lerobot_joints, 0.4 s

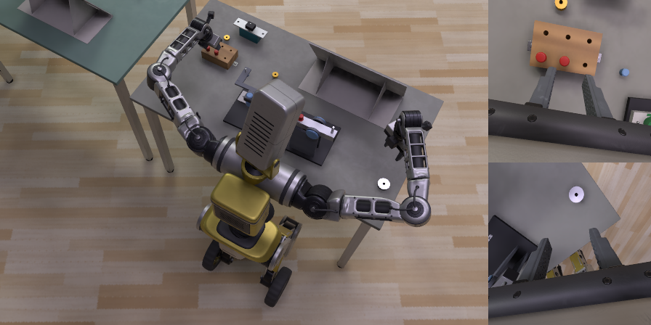R joints 144 69 -126 105 -69 100 62, 379 -360 275, 0 0 -100, -50 -87 -1, 54. L joints 106 66 -114 69 -81 60 -2, 554 501 145, 40 0 -92, -6 -100 -2, 38. Torso joints 361. Base. Camera -574 -327 1826, 38 23 -90, 50 -86 -1
{"right_j1.pos": 143.9, "right_j2.pos": 69.4, "right_j3.pos": -125.9, "right_j4.pos": 105.4, "right_j5.pos": -69.4, "right_j6.pos": 100.3, "right_j7.pos": 62.2, "right_grip.pos": 49, "left_j1.pos": 105.8, "left_j2.pos": 66.0, "left_j3.pos": -113.7, "left_j4.pos": 68.8, "left_j5.pos": -81.1, "left_j6.pos": 60.5, "left_j7.pos": -2.5, "left_grip.pos": 35, "t1.pos": 360.5, "forward.pos": 0.0, "left.pos": 0.0, "turn_left.pos": 0.0}

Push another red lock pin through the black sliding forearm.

{"right_j1.pos": 143.9, "right_j2.pos": 69.4, "right_j3.pos": -125.9, "right_j4.pos": 105.4, "right_j5.pos": -69.4, "right_j6.pos": 100.3, "right_j7.pos": 62.2, "right_grip.pos": 49, "left_j1.pos": 102.5, "left_j2.pos": 66.1, "left_j3.pos": -113.6, "left_j4.pos": 67.2, "left_j5.pos": -80.3, "left_j6.pos": 55.9, "left_j7.pos": -1.5, "left_grip.pos": 35, "t1.pos": 360.6, "forward.pos": -0.1, "left.pos": 0.0, "turn_left.pos": 0.0}
